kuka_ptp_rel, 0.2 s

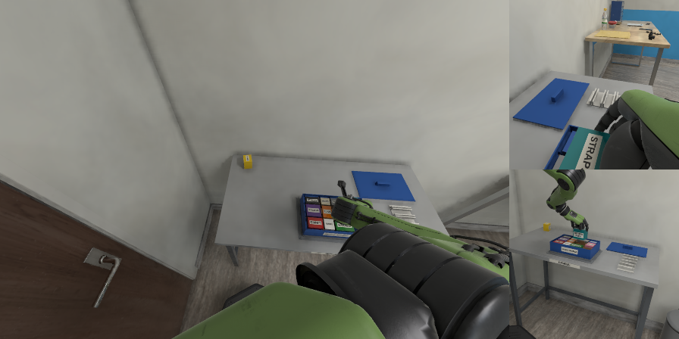R joints -38 55 114 -87 163, 264 -525 163, 45 -26 -86, -51 -86 0, 47, tips 14 3 124, 15 88 125, 7 44 67, -10 41 60. Torso joints 898. Base. Head -25 52. Camera 118 -33 826, 56 -26 -79, -42 -91 0

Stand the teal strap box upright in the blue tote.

GRIP(32.7)
